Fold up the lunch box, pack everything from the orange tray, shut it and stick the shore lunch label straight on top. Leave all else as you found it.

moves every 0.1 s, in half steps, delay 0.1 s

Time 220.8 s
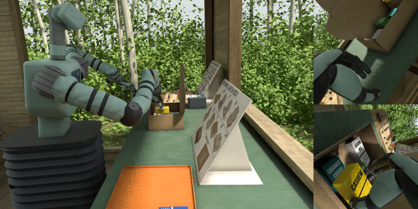C514 R505582565532595499500501600042t511510604i517565605m503566605e472562475 L454583645516599495407517532032t513483605i517438606m504438605e362505652

hold
hold
hold
hold
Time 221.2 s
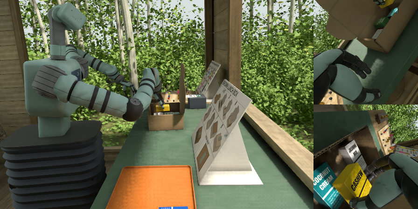C514 R505581571533594500499501600042t511510604i517565605m503566605e472560481 L454583645516599495407517532032t513483605i517438606m504438605e362505652

hold
R499526499
R497554497t502520497i500487498m500493498
R496554496
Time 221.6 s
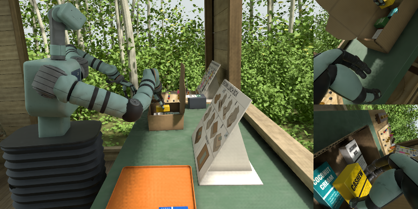C514 R505584572533594500499501600042t511510604i517565605m503566605e472562480 L454583645516599495407517532032t513483605i517438606m504438605e362505652

R496542498
R496528498
R497514497
R499504499
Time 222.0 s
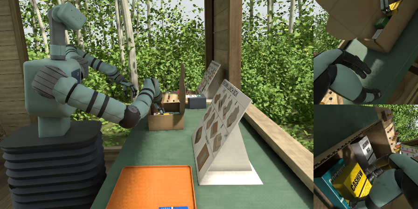C514 R505595572533594500499501600042t511510604i518565606m503566605e469567480 L454583644516599495407517532032t513483605i517438606m504438605e362505652

hold
R500500497
hold
R499498499500500500500
hold
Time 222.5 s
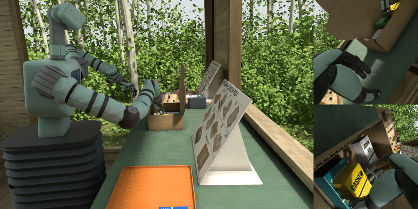C514 R505595572533594500499500600042t511510604i518564605m503565605e469567480 L454583644516599495407517532032t513483605i517438606m504438605e362505652

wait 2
Rt502518498i500490498m500495499
Rt501507500i500496500m500498500
R499500496t500499500i500501500m500501500
R500502494
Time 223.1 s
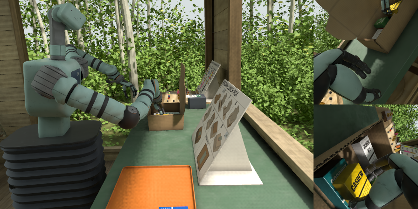C514 R505595572533594500499500600044t511509604i518565606m503565605e469567480 L454583645516599495407517532032t513483605i517438606m504438605e362505652

Rt500499500i500502500m500502500
Rt500498500i500502500m500502500
Rt500496500i500505500m500505500
R499496499t501494500i500508500m500507500
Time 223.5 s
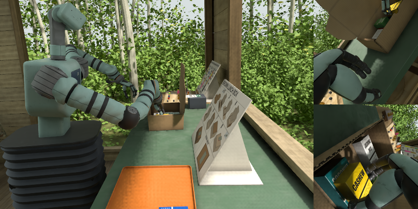C514 R505595571533594500499500600049t511507604i518568606m503568605e469568479 L454583645516599495407517532032t513483605i517438606m504438605e362505652

Rt501497500
Rm501503500
hold
hold
hold
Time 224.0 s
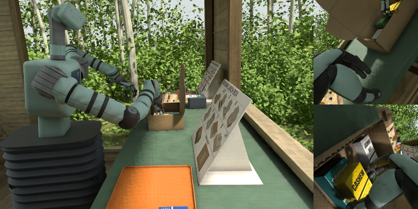C514 R505595571533594500499500600059t512503604i518575606m504574605e469568479 L454583645516599495407517532032t513483605i517438606m504438605e362505652

Rt501500500
hold
R497494497
R497488497
R499464496
R500436497
R497440489500502500500
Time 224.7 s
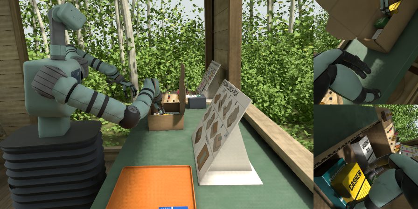C514 R505590571533594500499500600059t513503604i518575606m504574605e471564479 L454583645516599495407517532032t513483605i517438606m504438605e362505652

R496462476500506500500
R496482449501512501500
R498492422501520501500
R498496402500524503500
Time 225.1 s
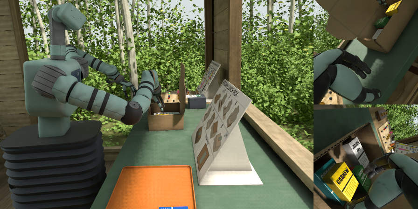C514 R505583565533594499504500600059t513503604i518575606m504574605e472563474 L454583645516599495407517532032t513483605i517438606m504438605e362505652

R499498394500526503500
R497500392500526503500e481512416
R497498392500528503500e477510417
R496498391497528503500e474502417
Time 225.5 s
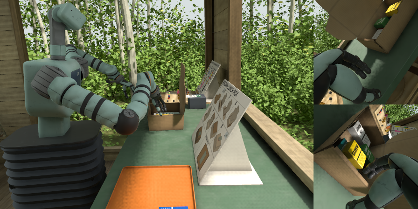C514 R505583540531595493525499597059t513503604i518575606m504574605e468566451 L454583644516599495407517532032t513483605i517438606m504438605e362505652

R497498390497526503500e470498416
R500498390500526503500
R500498392500528503500
R499498394500526503500
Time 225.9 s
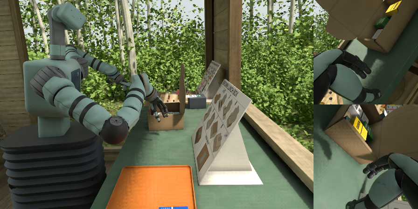C514 R504583518528595488542500591059t513503604i518575606m504574605e462566437 L454583644516599495407517532032t513483605i517438606m504438605e362505652

R497498392500526503500
R497500392500526503500e444484426
R499502394500528503500e440484430
R500500392500528503500e438476435
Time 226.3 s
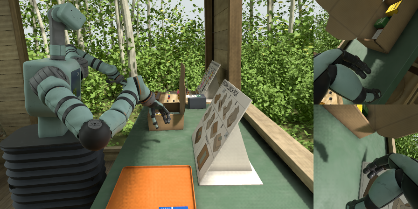C514 R504583495523596484559500581059t513503604i518575606m504574605e451562419 L454583644516599495407517532032t513483605i517438606m504438605e362505652

R499498391501528501500e434470439
R497498392501528501500e431468444
R497500392499526501500e431466450
R497500392499526501500e432464457
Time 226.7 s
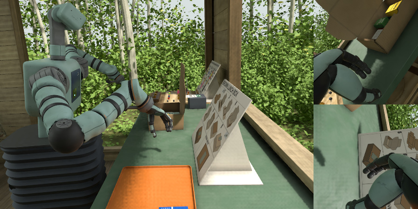C514 R503583471518596481574499567059t513503604i518575606m504574605e436556406 L454583644516599495407517532032t513483605i517438606m504438605e362505652

R497498392501528501500e430466461
R496498391501526501500e436464470
R496498391499526501500e438470476
R496496391500528500500e442478483
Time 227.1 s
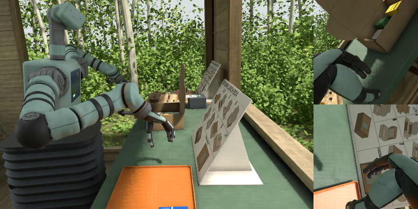C514 R502584447513597479586500551059t513503604i518575606m504574605e420548397 L454583644516599495407517532032t513483605i517438606m504438605e362505652

R494494392500526500500e447486487
R496494391500526500500e458494493
R499496391500528500500e466500496
R499498391500528500500e475504499
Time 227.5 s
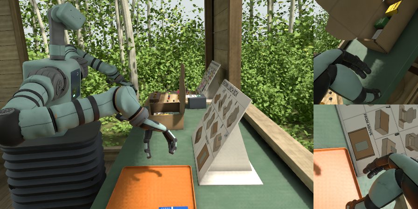C514 R501583420508597478595499531059t513503604i518575606m504574605e407545394 L454583644516599495407517532032t513483605i517438606m504438605e362505652

R499502394501528501500e480506499
R499502394501528501500e486504500
R497502395500526500500e490508501
R497500404500524500500
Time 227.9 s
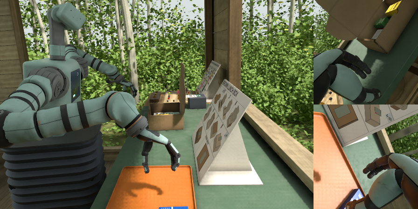C514 R500583396502598479599500511059t513503604i518575606m504574605e403546394 L454583644516599495407517532032t513483605i517438606m504438605e362505652

R498498419500522500500
R499496449499514501500
hold
hold
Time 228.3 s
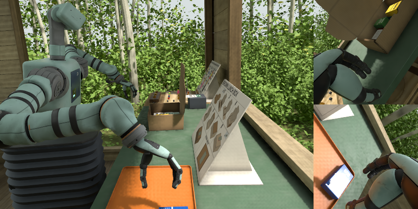C514 R500583382499598479600500499059t513503604i518575606m504574605e403546394 L454583644516599495407517532032t513483605i517438606m504438605e362505652

hold
R517534503t500496500i500504500m500505500
R535570505500502500500t500490500i500510500m500511500
R532576505t500488499i500511499m500513500
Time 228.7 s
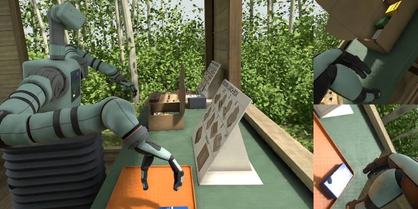C514 R502589382499598478600501498063t513501604i518578606m504577605e407549395 L454583644516599495407517532032t513483605i517438606m504438605e362505652

R521568505i500508499
R510556505
R500540503
R496522501
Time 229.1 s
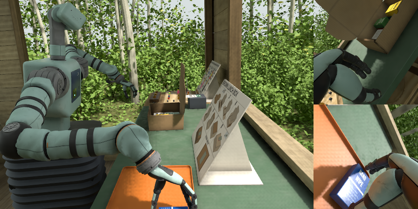C514 R507603382498598479600501497081t513491604i518587605m504588605e410557398 L454583644516599495407517532032t513483605i517438606m504438605e362505652

hold
hold
Ri500499500
Rt500506501i500498501m500497500
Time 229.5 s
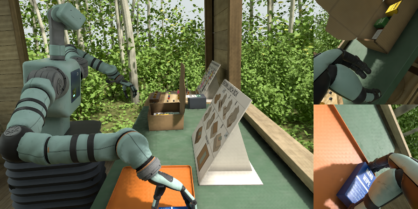C514 R507605383499598479600501497081t513491604i518588604m504588605e410557398 L454583644516599495407517532032t513483605i517438606m504438605e362505652

Rt500509501m500495500
Rm500495500
Rt500505500m500495500
Rt500499500m500495500
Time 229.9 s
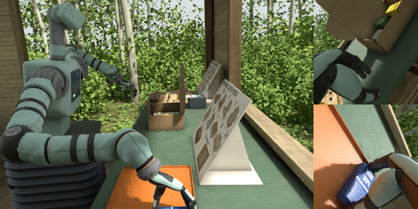C514 R507605383499598479600501497076t513498604i518588605m504584605e410557398 L454583644516599495407517532032t513483605i517438606m504438605e362505652

Rt500505501i500497501m500499500
Rt500513501i500492502m500497500
Rt500522501i500488503m500496501
Rt500522500i500488502m500493500
Rt501521500i500488502m500492500
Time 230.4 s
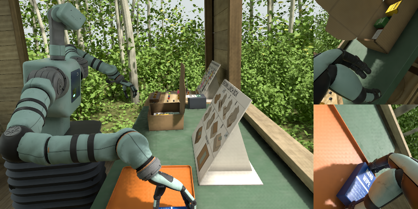C514 R507605383499598479600501497072t513499605i518585605m504583605e410557398 L454583644516599495407517532032t513483605i517438606m504438605e362505652

hold
hold
Rt501521500
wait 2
R499468499e500492497
R499438499
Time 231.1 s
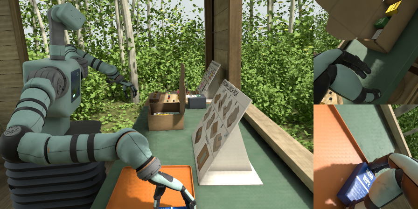C514 R507605383499598479600501497070t513500605i518583606m504582605e410557398 L454583644516599495407517532032t513483605i517438606m504438605e362505652

R497418500
R498412504
R499440520500496500500
R497476541500490500500
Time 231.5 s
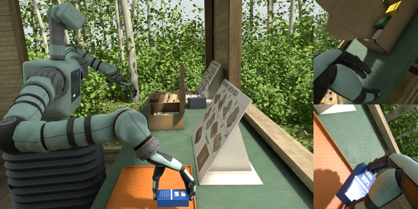C514 R507589383499598478600500497070t513501605i518583606m504583605e410549395 L454583644516599495407517532032t513483605i517438606m504438605e362505652

R494492569500484500500
R493492592500480500500
R493490603500478500500
R493490609501476499500
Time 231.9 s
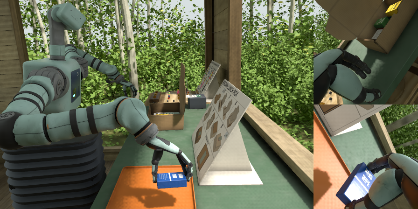C514 R507586397501597478600501508070t513501605i518583606m504583605e410547395 L454583644516599495407517532032t513483605i517438606m504438605e362505652

R491492610503476500500e517506503
R491496610503476500500e525510506
R494498610503476500500e534510509
R494498610501476501500e542512512
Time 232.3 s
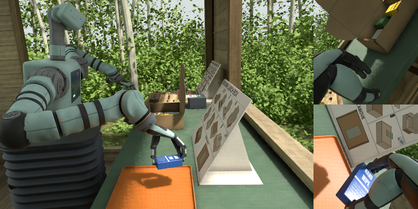C514 R506586421506598479597500526070t513501605i518583606m504583605e413548396 L454583644516599495407517532032t513483605i517438606m504438605e362505652

R496496612500476500500
R497496610501476499500
R496494606503476500500
R494494605503476500500
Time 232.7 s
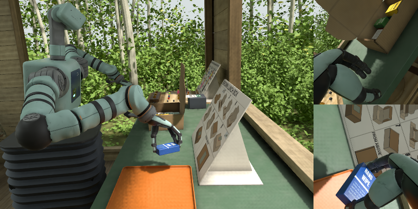C514 R506586448509597479590501544070t513501605i518583606m504583605e427551400 L454583644516599495407517532032t513483605i517438606m504438605e362505652

R496494606503476500500i499491502e563536540
R498494609503476500500e568538549
R497494610501476499500e568532554
R494494607501476499500e565530560
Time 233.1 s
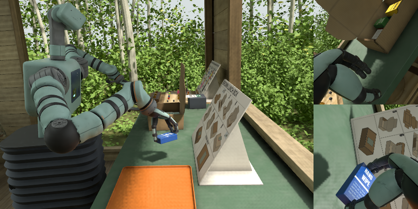C514 R506585469512598482582501557070t513501605i518584606m503583605e438557407 L454583644516599495407517532032t513483605i517438606m504438605e362505652

R491494607501476501500
R493494609501476501500
R494494607501476499500
R496494606501476499500
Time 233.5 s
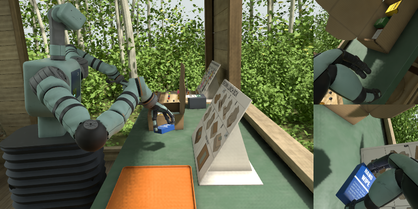C514 R505585494515598484570501571070t513501605i517584606m503583605e452562421 L454583644516599495407517532032t513483605i517438606m504438605e362505652

R496494606503476500500e547518582
R493494609503476500500e542516587
R491496607501478499500e537508589
R493494606501478499500e533504587
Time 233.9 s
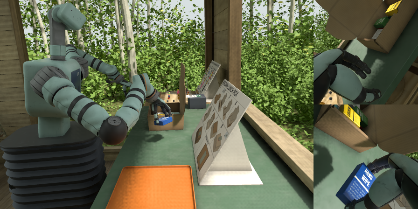C514 R505584519517598487556501583070t513501605i517584606m503583605e464565439 L454583644516599495407517532032t513483605i517438606m504438605e362505652

R494494605503478500500e527500587
R494494605503476500500e522496590
R494494605503476500500e516494590
R493494606501478499500
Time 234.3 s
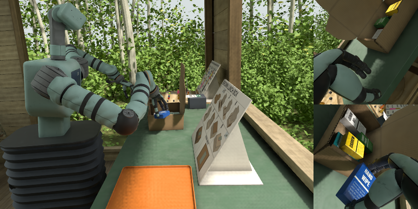C514 R504583543519598490541501591070t513501605i517584606m503583605e470564459 L454583645516599495407517532032t513483605i517438606m504438605e362505652

R492494604501478499500
R489496602503476500500
R492496602503476500500e505464581
R496496603503476500500e501456585
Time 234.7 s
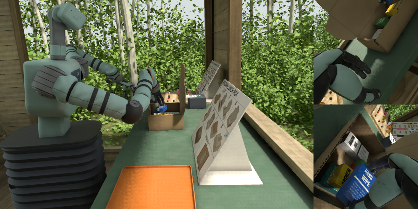C514 R502583567520598493524502597070t513501605i517584606m503583605e472561479 L454583645516599495407517532032t513483605i517438606m504438605e362505652

R497492602504476499500
R497490602504478499500
R496492592503480500500e478450590
R495494573503484500500e478446573
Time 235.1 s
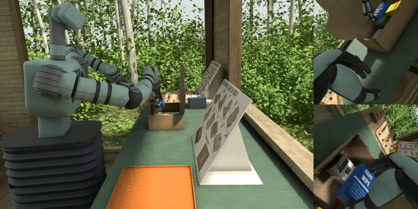C514 R501583591521598497506502600070t513501605i517584606m503583605e470551500 L454583645516599495407517532032t513483605i517438606m504438605e362505652

R499492540503492497500e485466542
R501494510
hold
R500496494503500500500
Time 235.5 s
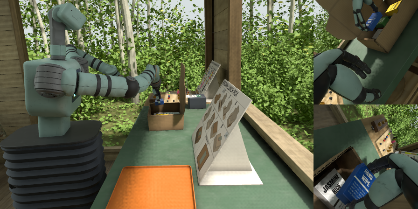C514 R501582602522598499498502600070t513501605i517584606m503583605e468543510 L454583645516599495407517532032t513483605i517438606m504438605e362505652

hold
R499502499
R499524496e500502500
R499548493e502504496
